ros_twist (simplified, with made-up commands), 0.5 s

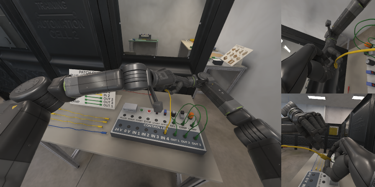R 511 -129 1089, -40 73 -55, 35 68 64, 0, tips 18 35 106, 19 56 108, 6 45 63, -10 43 56, -22 42 51. L 482 -119 1131, 59 -17 -79, -27 88 -39, 12, tips 15 -28 125, 15 -66 125, 6 -44 74, -10 -40 66, -21 -39 60. Base. Head 0 34. Camera 108 -2 1382, 79 0 -61, 0 -100 0

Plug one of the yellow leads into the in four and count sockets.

right_twist: {linear: {x: -0.005, y: 0.008, z: -0.013}, angular: {x: -0.07, y: 0.10, z: 0.02}}
right_gripper: {position: 0.000}
right_thumb: {thumb_x: -0.003, thumb_y: 0.000, thumb_z: 0.000}
right_index: {index_x: 0.000, index_y: -0.002, index_z: -0.002}
right_middle: {middle_x: 0.000, middle_y: 0.000, middle_z: 0.000}
right_ring: {ring_x: 0.000, ring_y: 0.000, ring_z: 0.000}
right_little: {little_x: 0.000, little_y: 0.000, little_z: 0.000}
left_twist: {linear: {x: 0.000, y: 0.000, z: 0.000}, angular: {x: -0.01, y: -0.01, z: 0.00}}
left_gripper: {position: 0.012}
left_thumb: {thumb_x: 0.000, thumb_y: 0.000, thumb_z: 0.000}
left_index: {index_x: 0.000, index_y: 0.000, index_z: 0.000}
left_middle: {middle_x: 0.000, middle_y: 0.000, middle_z: 0.000}
left_ring: {ring_x: 0.000, ring_y: 0.000, ring_z: 0.000}
left_little: {little_x: 0.000, little_y: 0.000, little_z: 0.000}
cmd_vel: {linear: {x: 0.000, y: 0.000}, angular: {z: 0.000}}
head: {pan: 0.00, tilt: 0.00}
